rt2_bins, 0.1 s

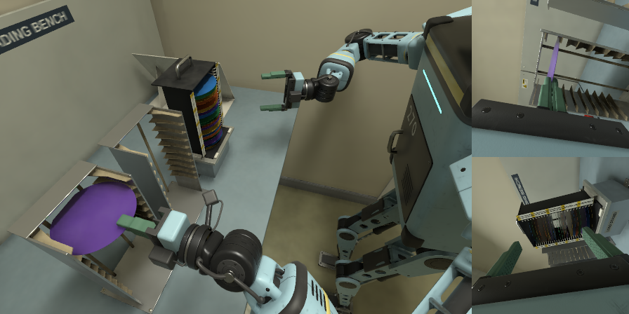R 505 -141 260, 93 37 0, 0 -1 -100, 110. L 625 419 316, 100 0 0, 0 0 -100, 0. Base. Camera 361 543 694, 24 -64 -73, -95 -31 -4

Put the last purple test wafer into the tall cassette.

0 128 128 128 128 128 128 0 122 128 128 128 128 128 255 128 128 128
